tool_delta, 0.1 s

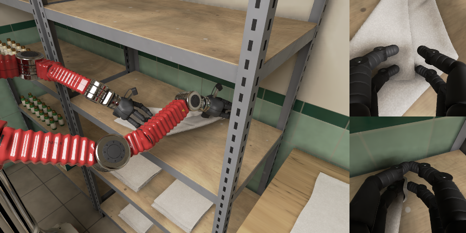R 227 565 852, 76 44 47, 52 0 -85, 0, tips 18 -2 147, 18 7 148, -18 4 146, -18 -9 149. L -111 599 819, 73 66 17, 23 0 -97, 27, tips 18 22 146, 18 -22 147, -18 -22 147, -18 22 147. Camera 1580, 0 58 82, 100 0 0

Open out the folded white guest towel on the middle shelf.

R500500500t500531477i500456464m500459468r500547463 L498500501499500499501t500500500i500500500m500500500r500500500
